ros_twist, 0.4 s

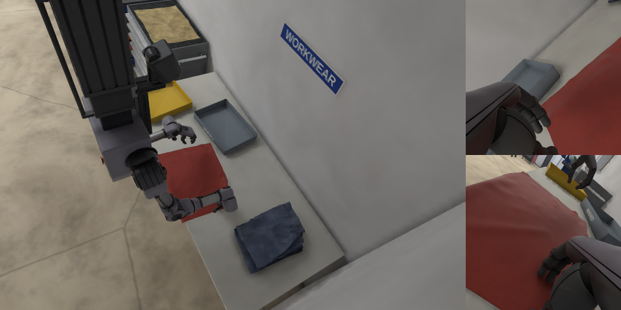R 415 -203 815, 0 0 -100, 12 99 0, 47, tips 15 16 124, 23 78 125, 5 78 125, -14 78 121, -35 78 109. L 419 225 904, 5 -1 -100, -98 21 -6, 27, tips 15 -26 124, 22 -68 125, 5 -68 125, -13 -68 122, -33 -69 109. Base. Camera -86 -785 2415, 39 43 -81, 86 -48 16

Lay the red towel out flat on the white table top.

right_twist: {linear: {x: -0.001, y: 0.000, z: -0.004}, angular: {x: 0.00, y: 0.00, z: 0.00}}
right_gripper: {position: 0.035}
right_thumb: {thumb_x: 0.000, thumb_y: 0.015, thumb_z: 0.001}
right_index: {index_x: 0.000, index_y: -0.017, index_z: 0.000}
right_middle: {middle_x: 0.000, middle_y: -0.016, middle_z: 0.000}
right_ring: {ring_x: 0.000, ring_y: -0.019, ring_z: 0.000}
right_little: {little_x: 0.005, little_y: -0.020, little_z: 0.000}
left_twist: {linear: {x: 0.000, y: 0.000, z: 0.000}, angular: {x: 0.00, y: 0.00, z: 0.00}}
left_gripper: {position: 0.027}
left_thumb: {thumb_x: 0.000, thumb_y: 0.000, thumb_z: 0.000}
left_index: {index_x: 0.000, index_y: 0.000, index_z: 0.000}
left_middle: {middle_x: 0.000, middle_y: 0.000, middle_z: 0.000}
left_ring: {ring_x: 0.000, ring_y: 0.000, ring_z: 0.000}
left_little: {little_x: 0.000, little_y: 0.000, little_z: 0.000}
cmd_vel: {linear: {x: 0.000, y: 0.000}, angular: {z: 0.000}}
